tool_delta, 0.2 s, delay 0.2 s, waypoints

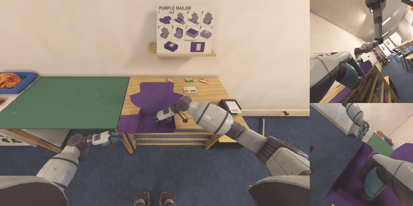R 58 720 412, -1 100 9, -100 -1 -2, 40, tips 20 28 153, 30 88 154, 6 88 154. L -231 717 279, 74 65 20, -63 76 -17, 0, tips 21 -53 152, 30 -64 155, 7 -60 152. Base. Head 0 50. Camera 1544, 0 77 64, 100 0 0

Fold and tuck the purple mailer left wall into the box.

R500499512498501500501t503500500i500500500m500500500 L500574558500500500500t505470486i499522490m500507496 B500500500 E501500
